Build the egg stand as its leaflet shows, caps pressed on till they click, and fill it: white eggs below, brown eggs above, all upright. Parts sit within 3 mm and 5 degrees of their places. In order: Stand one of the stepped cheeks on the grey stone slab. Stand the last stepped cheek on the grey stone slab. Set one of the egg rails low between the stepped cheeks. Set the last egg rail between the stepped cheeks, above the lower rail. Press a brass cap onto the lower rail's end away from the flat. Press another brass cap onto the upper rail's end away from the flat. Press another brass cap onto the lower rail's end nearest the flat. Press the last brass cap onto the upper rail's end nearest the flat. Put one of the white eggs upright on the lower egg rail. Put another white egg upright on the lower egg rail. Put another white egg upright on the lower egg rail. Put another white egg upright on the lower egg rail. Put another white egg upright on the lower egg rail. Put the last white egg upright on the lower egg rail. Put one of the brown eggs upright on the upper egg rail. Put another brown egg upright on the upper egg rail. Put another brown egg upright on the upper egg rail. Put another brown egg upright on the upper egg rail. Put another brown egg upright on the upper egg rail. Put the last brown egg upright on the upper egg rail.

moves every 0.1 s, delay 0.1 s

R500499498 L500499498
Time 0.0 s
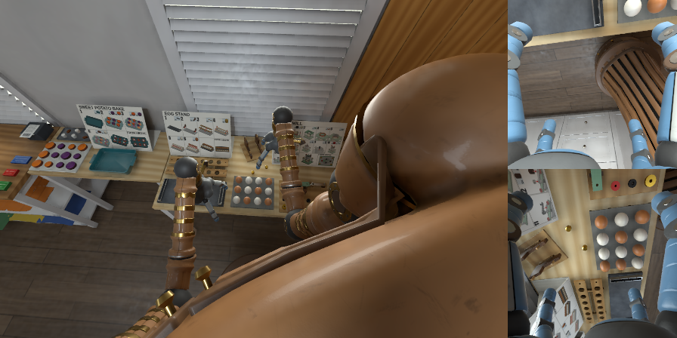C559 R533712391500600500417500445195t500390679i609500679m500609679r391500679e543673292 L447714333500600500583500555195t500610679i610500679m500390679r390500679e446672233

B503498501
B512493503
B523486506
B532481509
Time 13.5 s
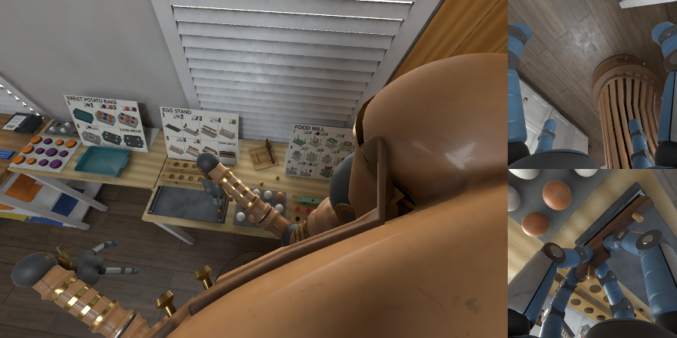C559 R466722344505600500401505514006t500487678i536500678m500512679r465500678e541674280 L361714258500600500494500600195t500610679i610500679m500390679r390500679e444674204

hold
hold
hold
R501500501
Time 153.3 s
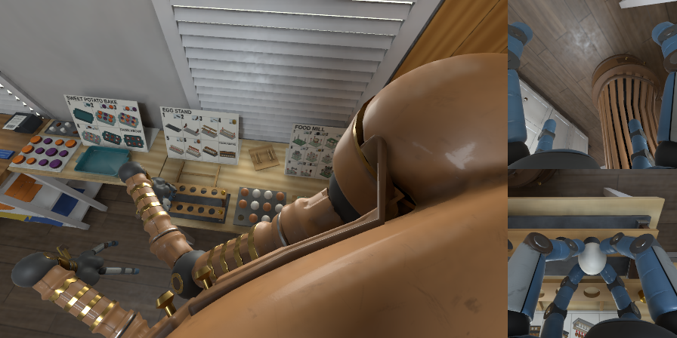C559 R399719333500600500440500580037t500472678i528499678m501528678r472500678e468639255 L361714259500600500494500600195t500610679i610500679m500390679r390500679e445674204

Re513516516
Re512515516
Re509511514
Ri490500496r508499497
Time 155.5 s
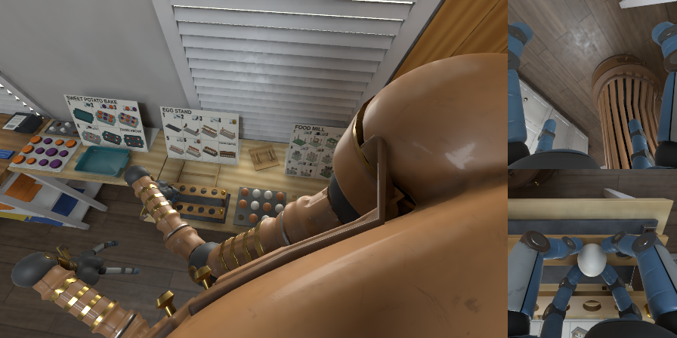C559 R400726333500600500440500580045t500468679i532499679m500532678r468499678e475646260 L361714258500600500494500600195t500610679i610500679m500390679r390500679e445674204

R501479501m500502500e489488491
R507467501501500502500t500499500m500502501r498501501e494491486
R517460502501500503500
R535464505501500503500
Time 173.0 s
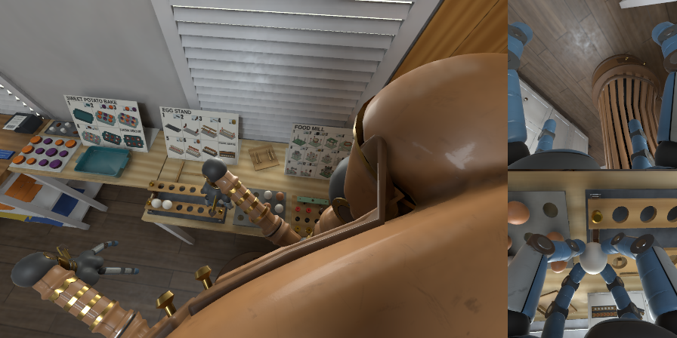C559 R466710333495600505440494580036t500473679i530501679m500529679r473500679e548674268 L361714259500600500494500600195t500610679i610500679m500390679r390500679e444674204

R451498497499500501500
R450499497
R449499497499500501500
R449501498498500501500
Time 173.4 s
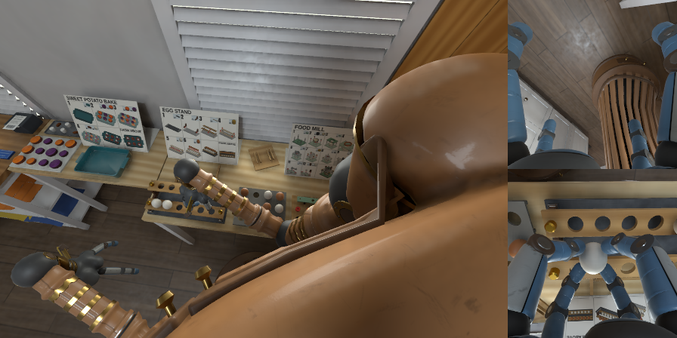C559 R443710332496600504440495580036t500473679i530501679m500529679r473500679e536674283 L361714258500600500494500600195t500610679i610500679m500390679r390500679e444674204

R449503498498500500500
R452507498i486498494m501488494
R456511498499499500500
R466515498499499500500
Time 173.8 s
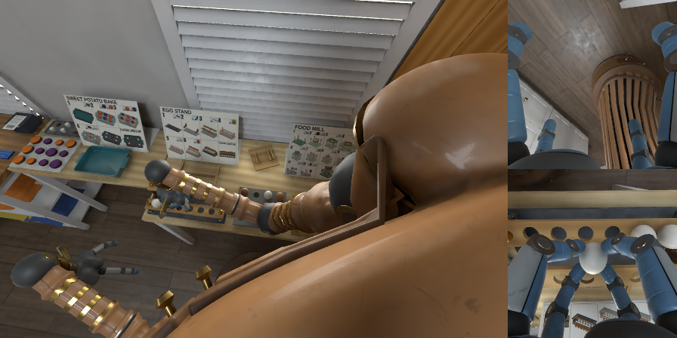C559 R421712331498600502440497580036t500473679i530501679m500529678r473500679e520669297 L361714258500600500494500600195t500610679i610500679m500390679r390500679e444674204

R480517499498500499500
R492513499
R499506500
R502501500500500501500
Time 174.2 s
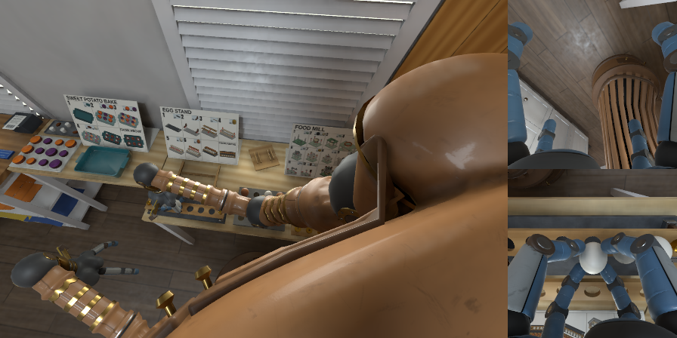C559 R413719330501600500440500580036t500472680i530500679m500528678r473500679e512665302 L361714258500600500494500600195t500610679i610500679m500390679r390500679e445674203

R502499500t500507497i490499496m501492497r507499497
hold
R501503500
R502511500i489499495
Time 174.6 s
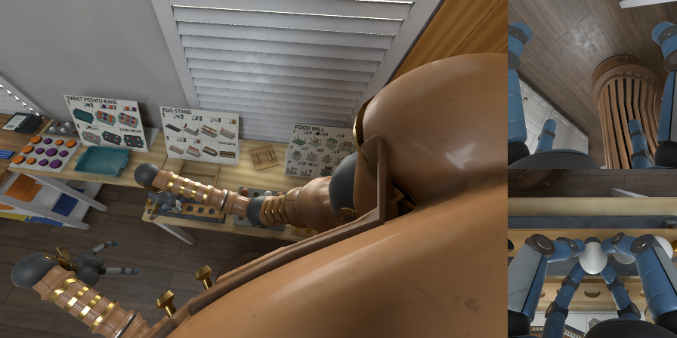C559 R413719331500600500440500580037t500472680i530500679m501529679r473500679e512665302 L361714258500600500494500600195t500610679i610500679m500390679r390500679e444674204

R502514500
R502512500
R502508500t500508496i488499494m501490495r509499496
hold
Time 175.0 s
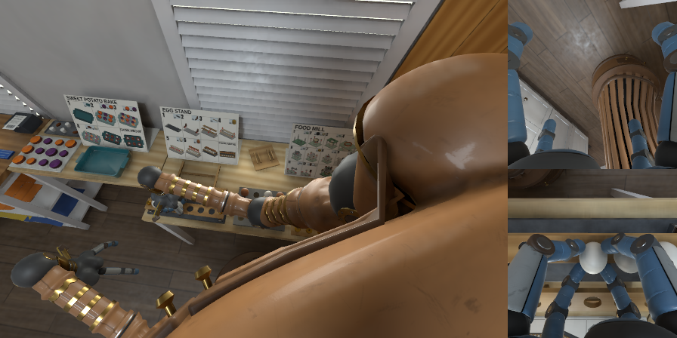C559 R413725331500600500440500580037t500472680i530500679m500529679r473500679e512666301 L361714258500600500494500600195t500610679i610500679m500390679r390500679e444674204

Ri488499495
Rt501509496i487499494m501489495r510500495
Rt501510496i486499494m501488495r511500495
Rt500505498i493499497m501494498r506500498
R501501500t500499500i499500500m500500501r500500501
Ri501500500m500501500r499500500
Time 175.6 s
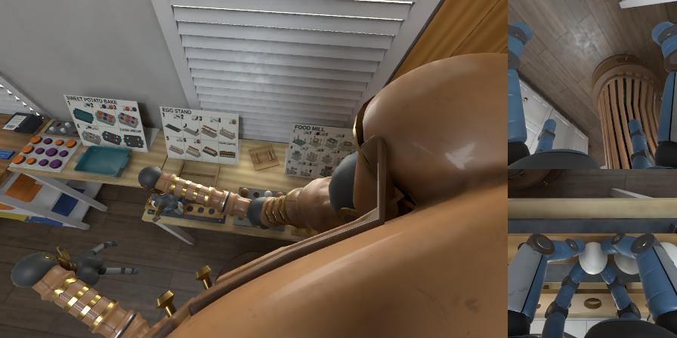C559 R413725331500600500440500580037t500472680i530500679m500529678r473500679e512666301 L361714258500600500494500600195t500610679i610500679m500390679r390500679e444674204

Rt500499500i502500500m500502500r498500500
Rt500498499m500502499r498500499
Rt500497500i503500500m500503500r497500500
Rt500493500i505500500m500506500r493500500
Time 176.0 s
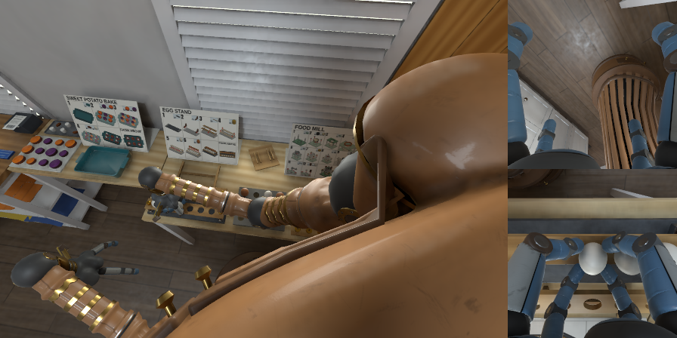C559 R413725331500600500440500580042t500469679i532500679m500531678r471500679e512666301 L361714258501600500494500600195t500610679i610500679m500390679r390500679e444674204

Rt500495500i504500500m500504501r494500500
R502496499t500498500i501500500r496500500
R502485499t500500499r499500500
R505474499500500501500
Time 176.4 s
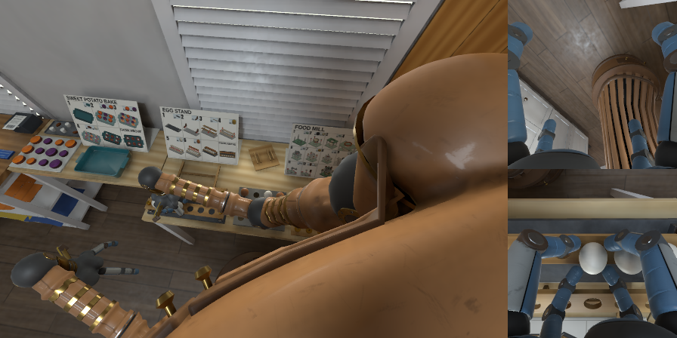C559 R413724331500600500440500580051t500464679i536500679m500535679r465500679e513666301 L361714258500600500494500600195t500610679i610500679m500390679r390500679e444674204

R515468498
R530471497501500501500
R546482495
R558495492
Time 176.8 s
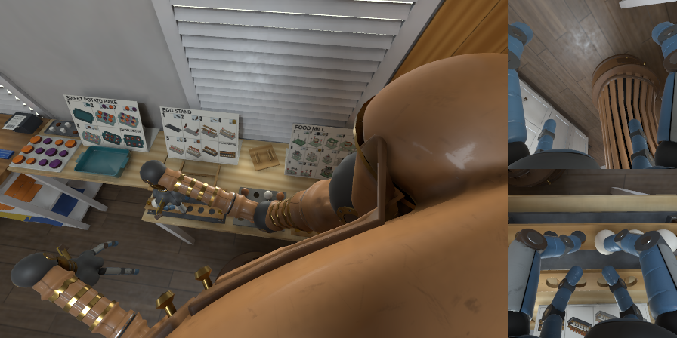C559 R422712330497600501440498580051t500464679i535500679m500535679r465500679e518668298 L361714258501600500494500600195t500610679i610500679m500390679r390500679e445674204

R563504491500500500500
R565508492
R564508492
R564507492
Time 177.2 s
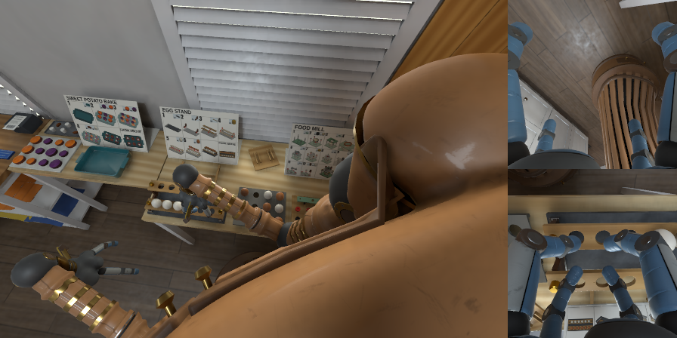C559 R449713326496600501440497580051t500464679i535500679m500535679r465500679e537674281 L361714258501600500494500600195t500610679i610500679m500390679r390500679e444674204

R565508491500500498500
R566509489
R565509489500500497500
R565508490
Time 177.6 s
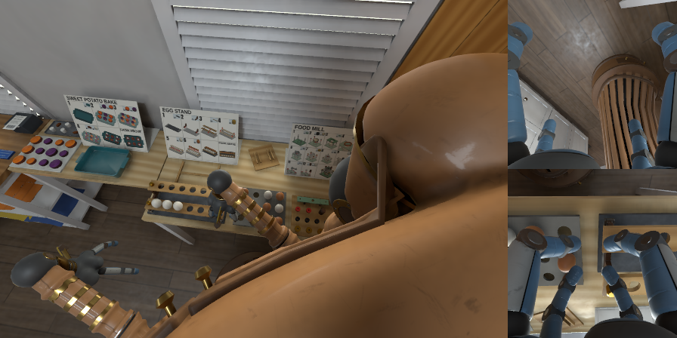C559 R477716322497600501440498580051t500464679i535500679m500535679r465500679e554673260 L361714258501600500494500600195t500610679i610500679m500390679r390500679e444674204

R565508491
R564509492
R559510493500500498500
R551511494
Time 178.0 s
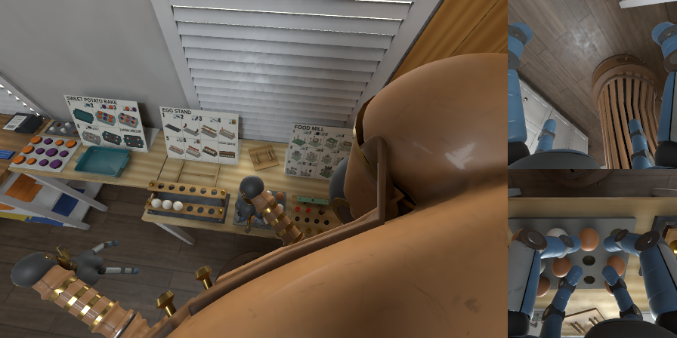C559 R504720318498600500440499580051t500464679i535500679m500535679r465500679e568666240 L360714259501600500494500600195t500610679i610500679m500390679r390500679e443674204

R537512496e511488478
R522510498
R510505499
R503501499
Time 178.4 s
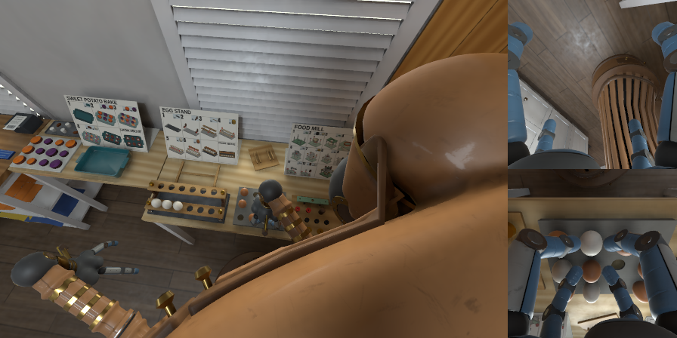C559 R518725317500600500440500580051t500464679i535500679m500535679r465500679e574661230 L360714259500600500494500600195t500610679i610500679m500390679r390500679e443674205

hold
hold
R501507499
R501515498
R501519497
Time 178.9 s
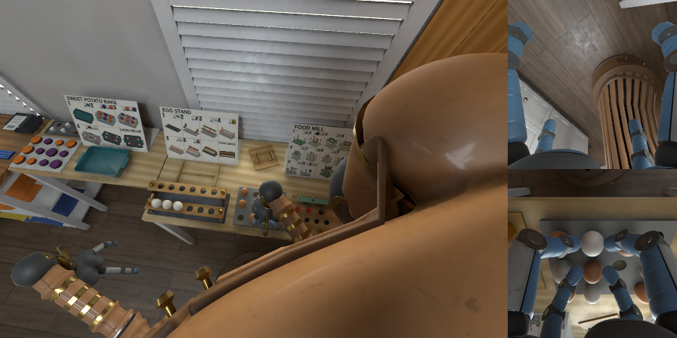C559 R518726317500600500440500580051t500464679i535500679m500535679r465500679e575661230 L360714259500600500494500600195t500610679i610500679m500390679r390500679e443674205

R501518498
R501515499
R501511499
R501506499
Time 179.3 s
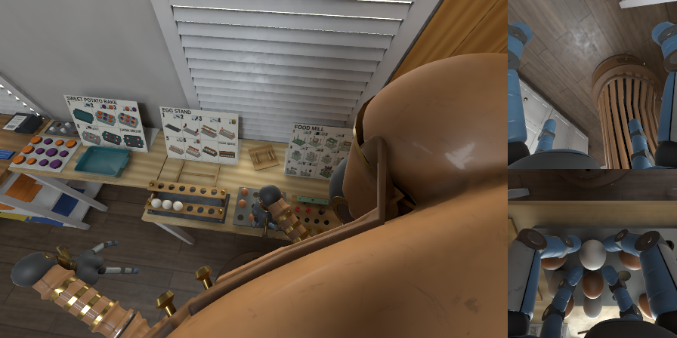C559 R518734316500600500440500580051t500464679i535500679m500535679r465500679e575660229 L360714259500600500494500600195t500610679i610500679m500390679r390500679e443674205

hold
hold
Rt500502501i497500500m500496500r503500500
Rt500508501i491500500m500491500r509500500
Rt500512500i488500500m500488500r512500500
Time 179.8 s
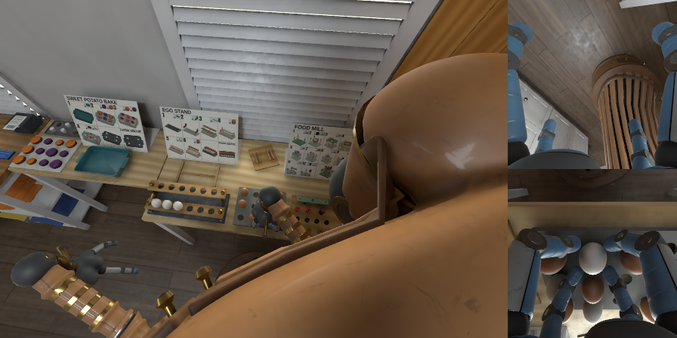C559 R518736316500600500440500580050t500465679i535500679m500535679r465500679e575660229 L360714259500600500494500600195t500610679i610500679m500390679r390500679e443674205

Rt500503499i496500499m500495499r504500499
Rt500503497i493500496m500492495r506500496
Rt500506495i489500493m500488492r511500493
R501498499t500505498i492500496m500492496r508501496
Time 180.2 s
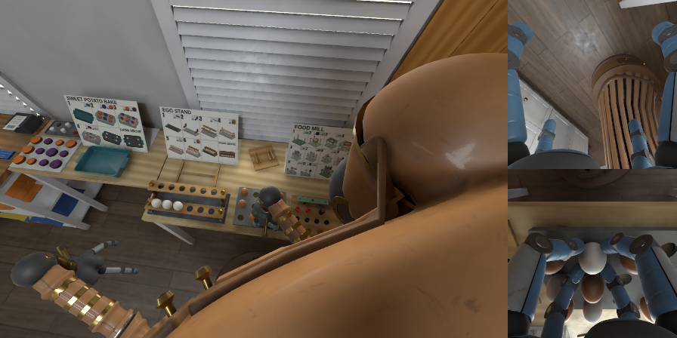C559 R518736316500600500440500580039t500470679i529500679m500529680r471500679e575660229 L360714259500600500494500600195t500610679i610500679m500390679r390500679e443674205

R501488500t500504498r507501497
R499476500t500505498i492501496m500492497r508501497
R489466501t500506497i490501496m500490496r509501496
R478462503i489501495m500489495r510500495
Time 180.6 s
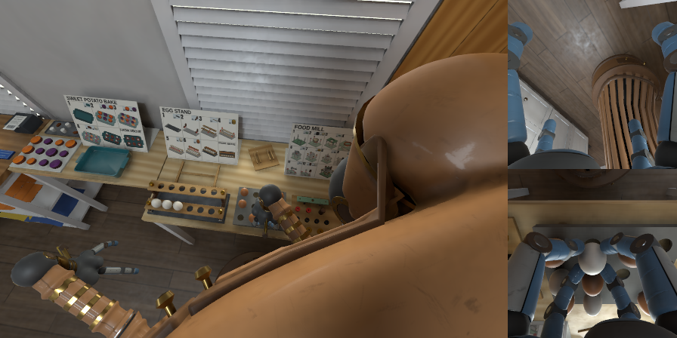C559 R518730316500600500440500580038t500471678i529500678m500528679r472500678e575660229 L360714259500600500494500600195t500610679i610500679m500390679r390500679e443674205

R465467505500500501500t500506497i489500495
R455475506
R450483507
R448489507500500501500
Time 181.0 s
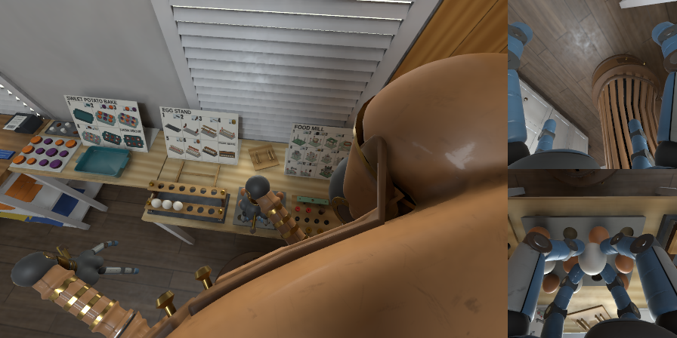C559 R503716318499600501440499580037t500471678i529500678m500528678r472499678e568666239 L360714259500600500494500600195t500610679i610500679m500390679r390500679e443674205

R447495506
R447499505
R447501506
R448502507
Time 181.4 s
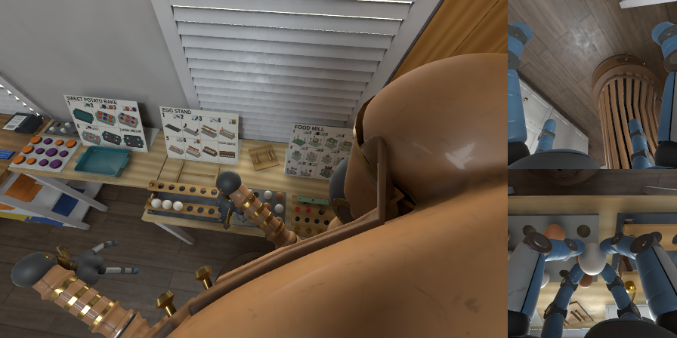C559 R480714321499600501440498580037t500471678i529500678m500528678r472499678e556672256 L360714259500600500494500600195t500610679i610500679m500390679r390500679e444674204

R447503507
R446502507
R446502507
R447503507
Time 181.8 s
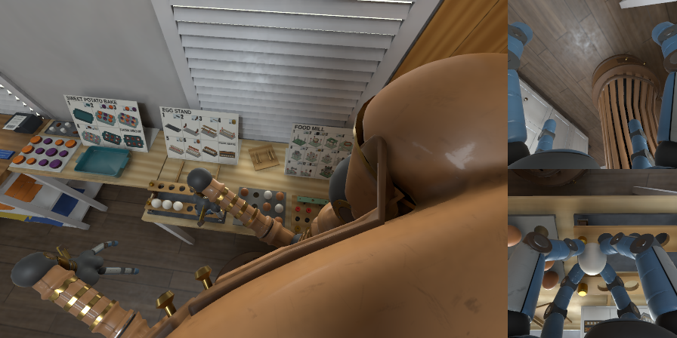C559 R456715325500600501440499580037t500471678i529500678m500528678r472499678e543674274 L361714259500600500494500600195t500610679i610500679m500390679r390500679e444674204

R449504506499500501500
R452504506
R463505505499499501500
R476506503
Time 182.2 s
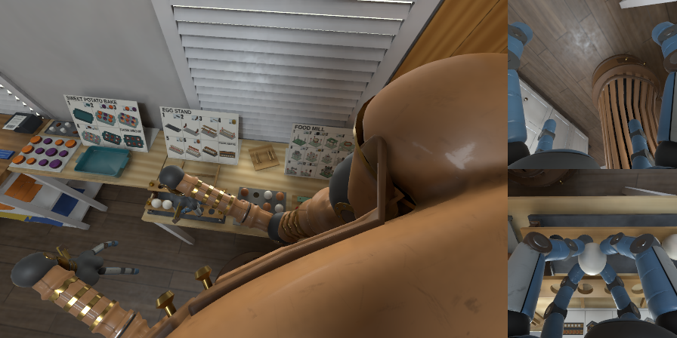C559 R433717328501600501440500580037t500471678i529500678m500528678r472499678e527671291 L361714258500600500494500600195t500610679i610500679m500390679r390500679e444674204

R489504501
hold
hold
hold
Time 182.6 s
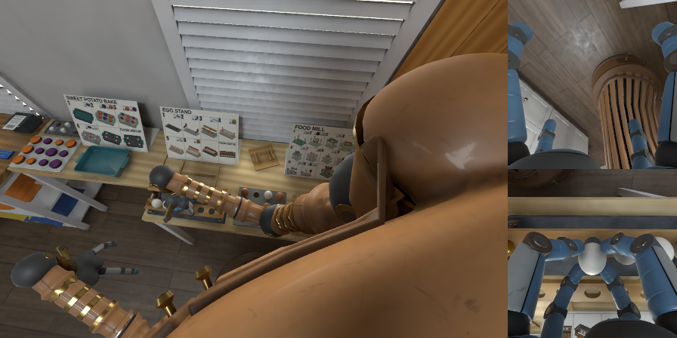C559 R426719329500600500439500580037t500471678i529500678m500528678r472499678e523670295 L361714258500600500494500600195t500610679i610500679m500390679r390500679e444674204

R501507501
R500515501
R501515500
R502510500
